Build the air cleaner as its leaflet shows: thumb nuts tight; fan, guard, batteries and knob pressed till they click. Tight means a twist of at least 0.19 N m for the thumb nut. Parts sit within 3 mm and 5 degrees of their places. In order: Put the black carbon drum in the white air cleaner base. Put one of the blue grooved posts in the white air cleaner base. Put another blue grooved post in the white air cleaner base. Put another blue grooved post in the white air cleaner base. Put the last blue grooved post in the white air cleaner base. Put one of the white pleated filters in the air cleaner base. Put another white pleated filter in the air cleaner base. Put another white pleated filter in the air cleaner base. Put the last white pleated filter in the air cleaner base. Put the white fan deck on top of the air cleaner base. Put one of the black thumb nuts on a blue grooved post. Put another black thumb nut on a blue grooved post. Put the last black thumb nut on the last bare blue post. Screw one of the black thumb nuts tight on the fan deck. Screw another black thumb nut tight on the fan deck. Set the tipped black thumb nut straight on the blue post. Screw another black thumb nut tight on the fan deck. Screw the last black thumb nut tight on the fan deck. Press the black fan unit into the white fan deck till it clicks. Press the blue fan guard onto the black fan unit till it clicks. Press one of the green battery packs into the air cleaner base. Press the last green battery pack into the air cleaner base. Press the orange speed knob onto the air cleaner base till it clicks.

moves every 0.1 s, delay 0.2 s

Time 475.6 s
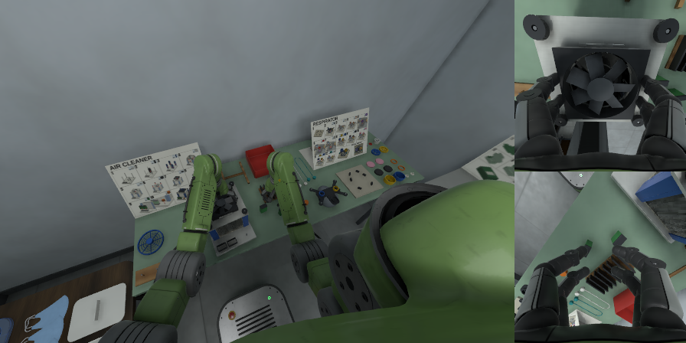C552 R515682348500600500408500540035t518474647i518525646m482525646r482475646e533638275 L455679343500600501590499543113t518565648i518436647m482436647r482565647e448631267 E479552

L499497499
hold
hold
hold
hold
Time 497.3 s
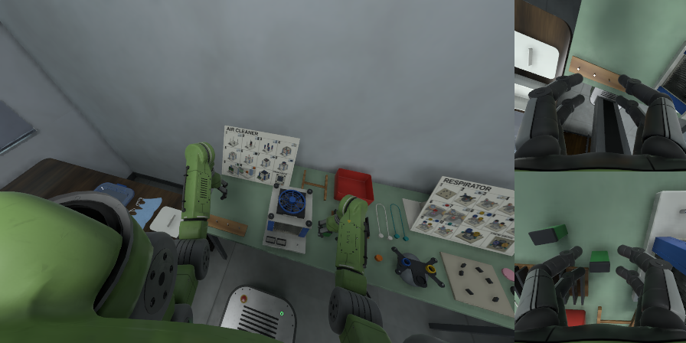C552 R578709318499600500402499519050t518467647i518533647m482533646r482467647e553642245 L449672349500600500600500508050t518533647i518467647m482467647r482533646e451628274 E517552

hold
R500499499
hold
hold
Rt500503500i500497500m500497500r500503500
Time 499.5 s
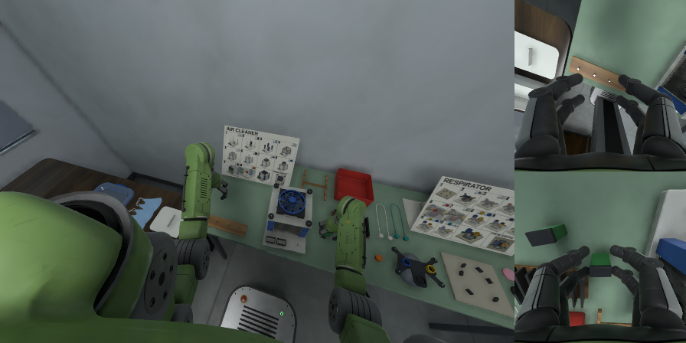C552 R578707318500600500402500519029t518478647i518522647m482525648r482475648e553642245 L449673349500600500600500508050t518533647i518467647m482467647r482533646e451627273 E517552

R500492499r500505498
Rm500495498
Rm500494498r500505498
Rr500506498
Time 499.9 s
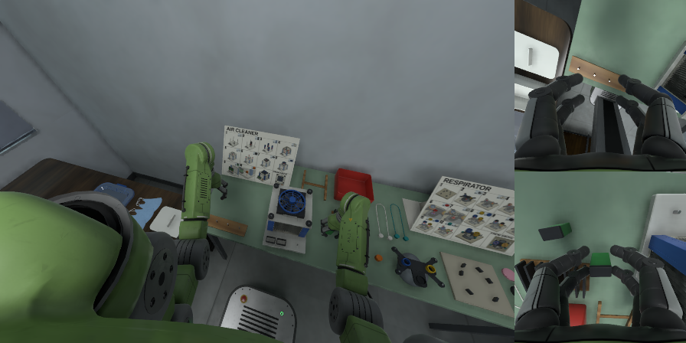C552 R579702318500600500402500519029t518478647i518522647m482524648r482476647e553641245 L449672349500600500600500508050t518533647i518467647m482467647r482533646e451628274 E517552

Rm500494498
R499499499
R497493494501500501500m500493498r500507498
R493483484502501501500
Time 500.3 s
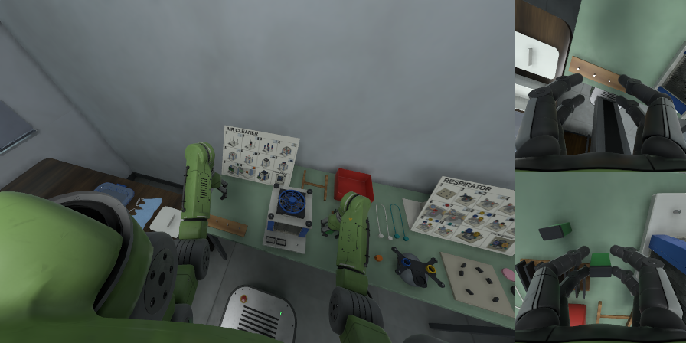C552 R579703318500600500402500519029t518478647i518522647m482524647r482476647e553641245 L449672349500600500600500508050t518533647i518467647m482467647r482533646e451628273 E517552

R485476473502501501500
R476477464503501501500r500508498
R464483464503500501500m500492498
R454491472502500501500
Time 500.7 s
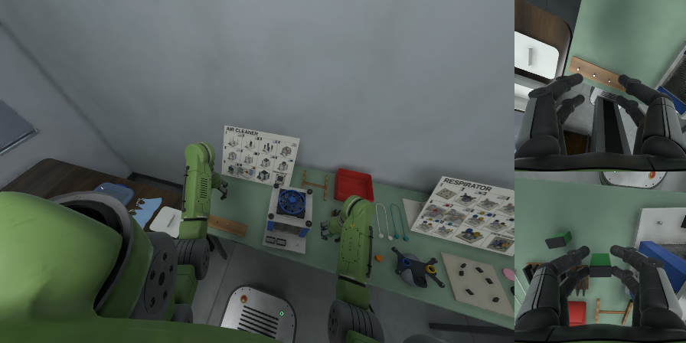C552 R573695309499600504402498520029t518478647i518522647m482524647r482476647e549641233 L449673349500600500600500508050t518533647i518467647m482467647r482533646e451627273 E517552

R447497485502500501500
R443500495502501502500m500491497r500509498
R442501501502501502500
R442500504503500502500
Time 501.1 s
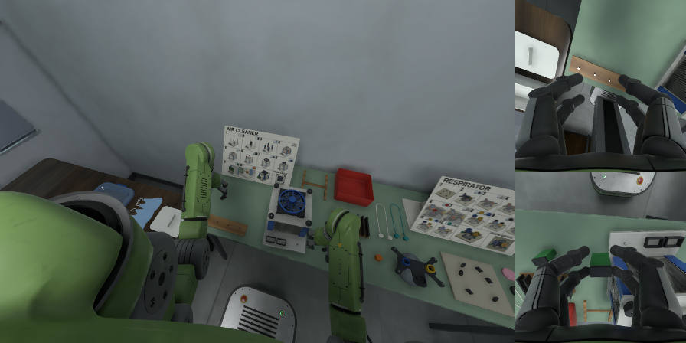C552 R549692302498600508402496520029t518478647i518522647m482524647r482476647e546642222 L449673349500600500600500508050t518533647i518467647m482467647r482533646e451628274 E517552

R442500507504500502500 L500499499
R442501507503501503500m500491498r500510498
R445506507503501503500r500510497
R450513506503500502500r500511497
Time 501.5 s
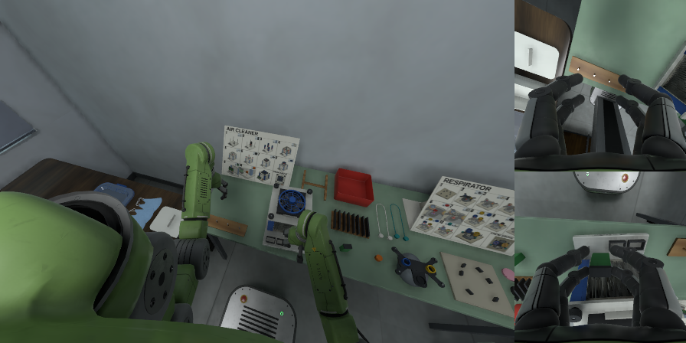C552 R528693304497599511402495521029t518478647i518522647m482523647r482476647e546643223 L449672349500600500600500508050t518533647i518467647m482467647r482533646e451627274 E517552

R461517505503500502500m500490497
R474518504503500502500
R486514503
R494508501m500489497r500511497
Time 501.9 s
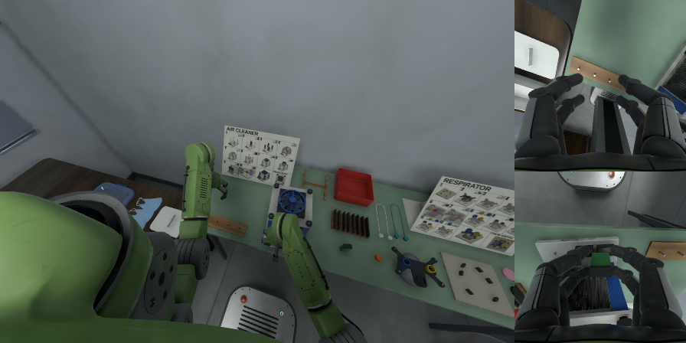C552 R512699307496599515403492521029t518478647i518522647m482524647r482476647e545645227 L449673349500600500600500508050t518533647i518467647m482467647r482533646e451628274 E517552

R498503501
hold
Rr500512497
Rm500488497
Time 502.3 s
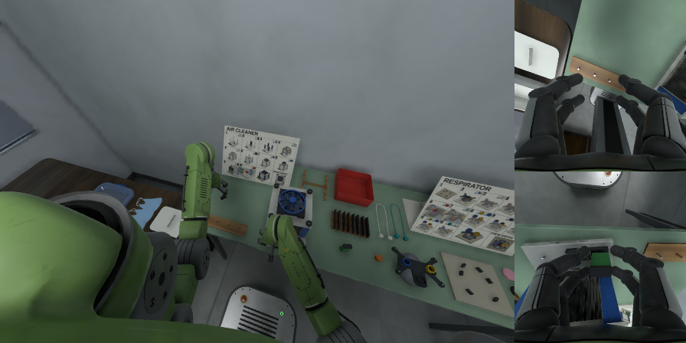C552 R510701308495599516403492521029t518478647i518522647m482524647r482476647e545646228 L449672349500600500600500508050t518533647i518467647m482467647r482533646e451628274 E517552

Rr500512496
hold
hold
Rr500512496
Rm500487496
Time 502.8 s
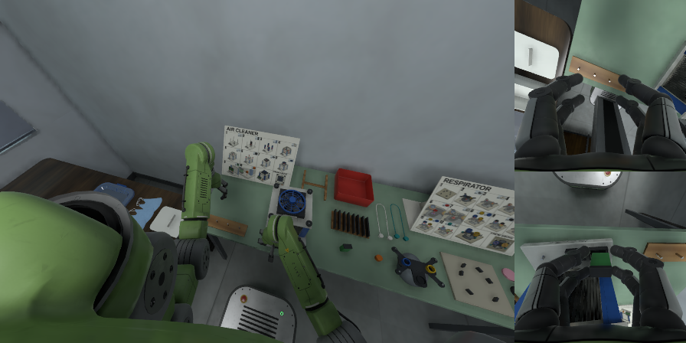C552 R510701308495599516403491521029t518478647i518522647m482524647r482477647e545646228 L449672349500600500600500508050t518533647i518467647m482467647r482533646e451628274 E517552

hold
R501499499m500486496
Rr500513496
hold
Rm500486496
hold
R501501499502500500500m500485496
R502503498504500499500
hold
R501501499502500500500m500485495r500514496
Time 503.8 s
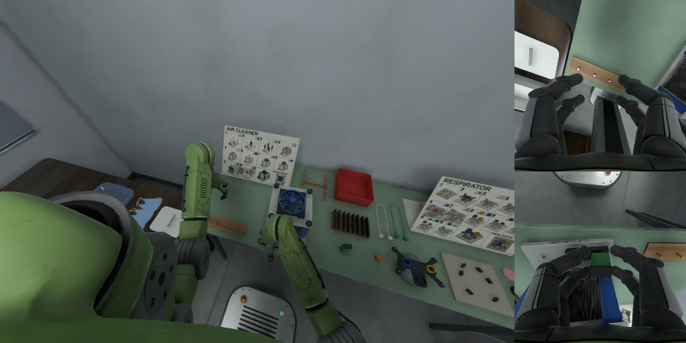C552 R511702308495598517403491521029t518478647i518522647m482524647r482477647e545646226 L449673349500600500600500508050t518533647i518467647m482467647r482533646e451628274 E517552

R500502500
R501503499
R501502497m500485495
R502501496
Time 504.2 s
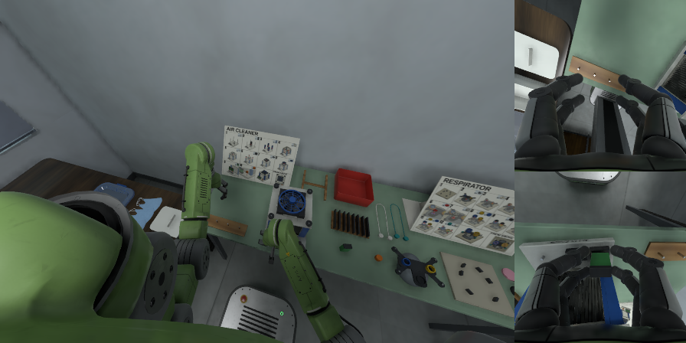C552 R511703308495598520403491520029t518478647i518522647m482523647r482476647e546646226 L449672349500600500600500508050t518533647i518467647m482467647r482533646e451628274 E517552

R502500497499500500500m500484495
R501501498498500499500r500515496
R500501501495499498500
R500501503493499498500r500515495
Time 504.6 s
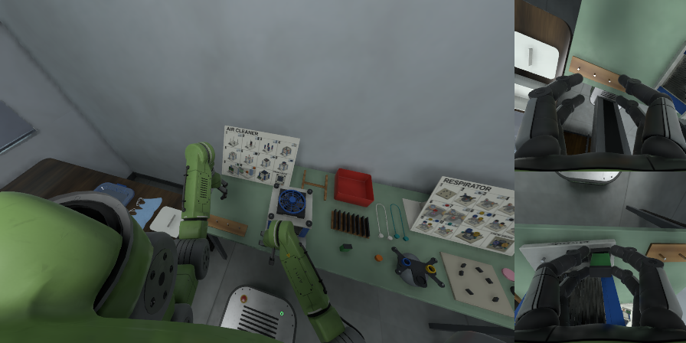C552 R511703307495598518402492520029t518478647i518522647m482523647r482476647e546646226 L449672349500600500600500508050t518533647i518467647m482467647r482533646e451628274 E517552

R501500506490500501500
R502501507490500504500
R503502505493500504500
Rm500482494
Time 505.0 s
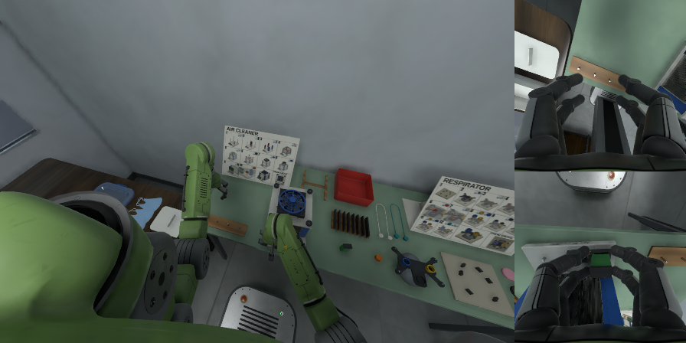C552 R511703309495600508402493520029t518478647i518522647m482524647r482478646e543645234 L449672349500600500600500508050t518533647i518467647m482467647r482533646e452628274 E517552

Rr500513497
Rm500480494
Rr500512498
R501501498m500479494
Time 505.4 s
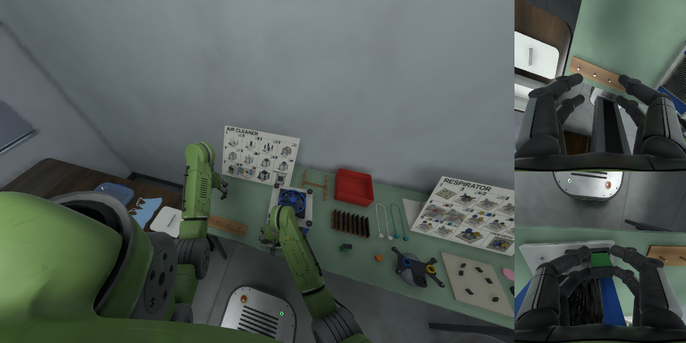C552 R511703310492600505402492520029t518478647i518522647m482525647r482479645e543645235 L449673349500600500600500508050t518533647i518467647m482467647r482533646e451628274 E517552

R501498498m500479493r500512498
R501497497502500499500m500479493r500512498
R500497497505500499500
R499498495509500499500
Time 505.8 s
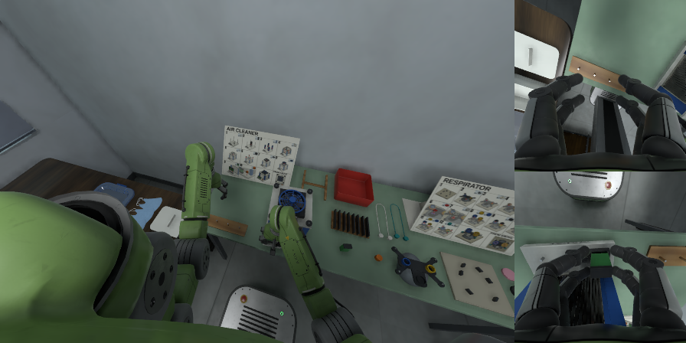C552 R512702310493600505402492521029t518478647i518522647m482523647r482476647e543645234 L449673349500600500600500508050t518533647i518467647m482467647r482533646e451628274 E517552

R499498493511501499500m500482494r500516496
R499498494509501499500r500517495
R499498497
R500500499502500500500m500483494r500518494
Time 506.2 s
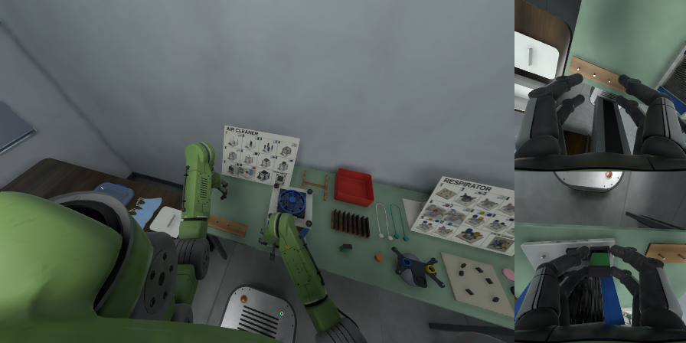C552 R511702308495598517402491520029t518478647i518522647m482521646r482474648e545646226 L449672349500600500600500508050t518533647i518467647m482467647r482533646e451627274 E517552

hold
R500500499m500484495r500519493
hold
Rr500520493
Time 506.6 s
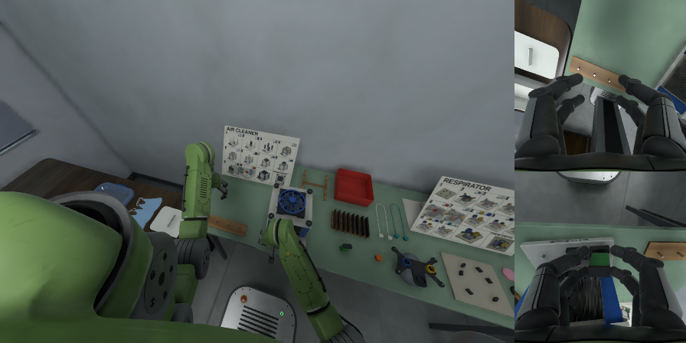C552 R511702308495598519402491520029t518478647i518522647m482521646r482475648e546646226 L449673349500600500600500508050t518533647i518467647m482467647r482533646e451627274 E517552

Rr500520493
Rm500484494r500520492
hold
hold
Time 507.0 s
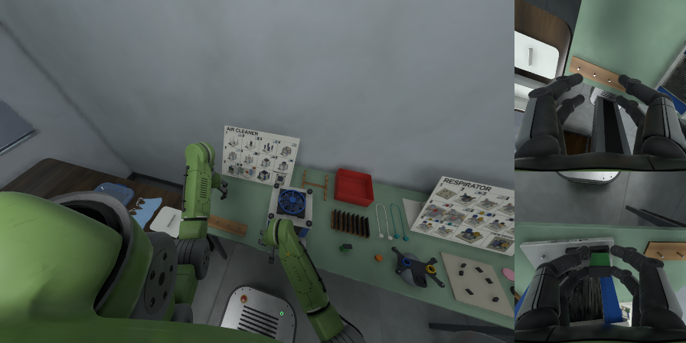C552 R511702308495598519402491520029t518478647i518522647m482522647r482476647e546646226 L449672349500600500600500508050t518533647i518467647m482467647r482533646e451627274 E517552

R499500500500500498500r500519493
R498501500499501497500
Rm500482494
R500501499
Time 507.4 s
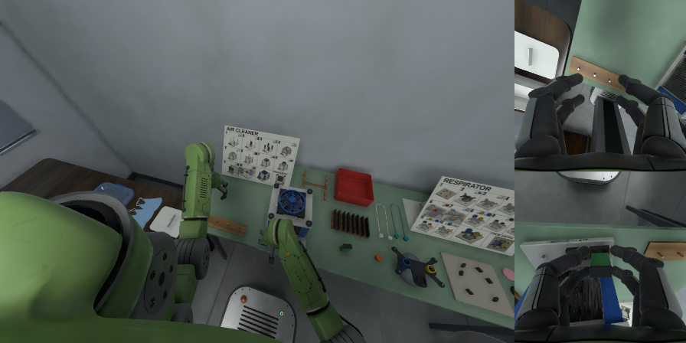C552 R511702308497598519402493520029t518478647i518522647m482524647r482477646e545646227 L449672349500600500600500508050t518533647i518467647m482467647r482533646e451627274 E517552

R501502498
R501503498m500481494
R501502497
R502501496
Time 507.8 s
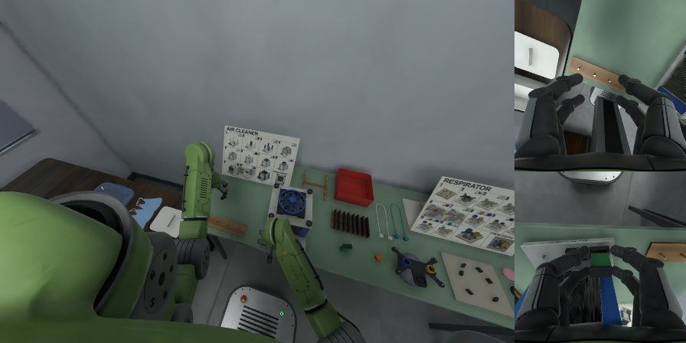C552 R511703308498598518402494521029t518478647i518522647m482524647r482477646e545646227 L449672349500600500600500508050t518533647i518467647m482467647r482533646e451627274 E517552

Rm500481493
R501501498498500499500
R500501501495500498500m500480493
R500500504493499498500
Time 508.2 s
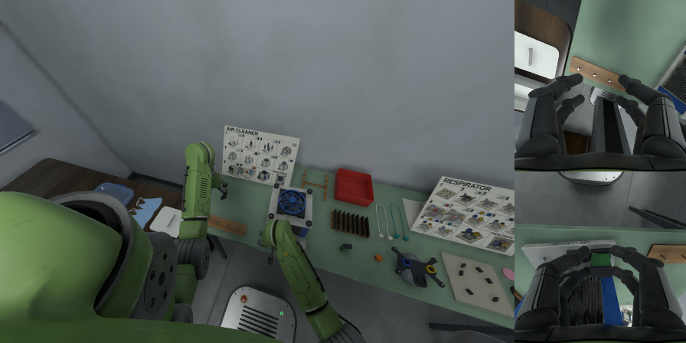C552 R511704307498598518402494521029t518478647i518522647m482524647r482477646e545646227 L449672349500600500600500508050t518533647i518467647m482467647r482533646e451627274 E517552

R501500506491499501500r500519494
R503500506490500504500
R503501504493500504500m500479493
hold
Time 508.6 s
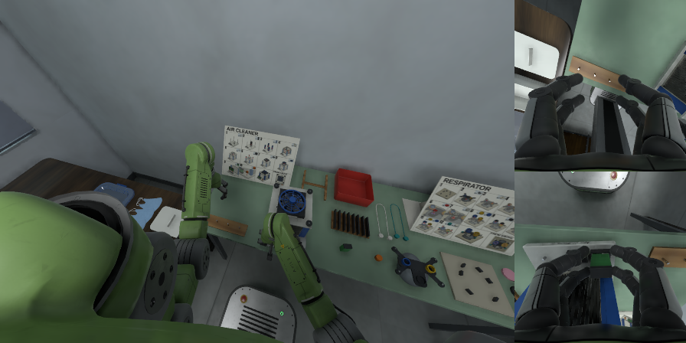C552 R511703310497600506402496521029t518478647i518522647m482524646r482478646e543645234 L449673349500600500600500508050t518533647i518467647m482467647r482533646e452628274 E517552

hold
R501503499499500500500
Rm500478493r500518495
hold
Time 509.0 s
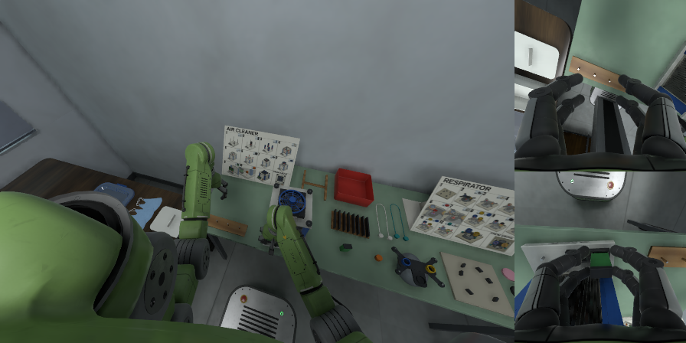C552 R511703310495600504402495520029t518478647i518522647m482524646r482478646e542645236 L449672349500600500600500508050t518533647i518467647m482467647r482533646e451628274 E517552

hold
R501501498m500477493r500518496
R501499498
R501498497502500500500
R500497497505501499500
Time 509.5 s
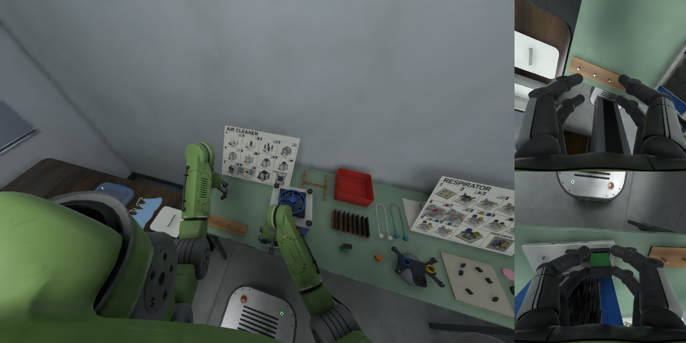C552 R511703310495600503402495520029t518478647i518522647m482523647r482477647e542645236 L449673349500600500600500508050t518533647i518467647m482467647r482533646e451628274 E517552

R499498494509501499500m500478492
R498498494511501499500
R499498494509501499500r500521493
hold
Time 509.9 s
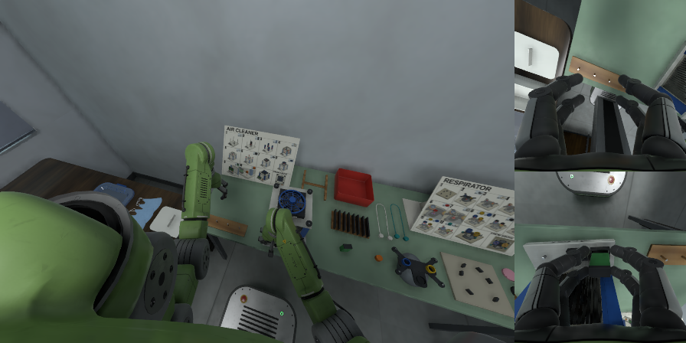C552 R511702308497599514402494521029t518478647i518522647m482522647r482475648e544646229 L449672349500600500600500508050t518533647i518467647m482467647r482533646e451627274 E517552

R500499499502500500500m500480492r500522492
hold
R500500499
Rr500523491
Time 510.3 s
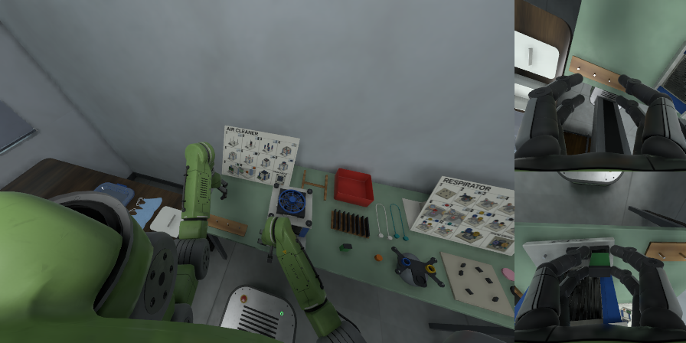C552 R511702308498598518402494521029t518478647i518522647m482522647r482475648e545646227 L449672349500600500600500508050t518533647i518467647m482467647r482533646e451627274 E517552

hold
Rm500480492
hold
Rr500523491
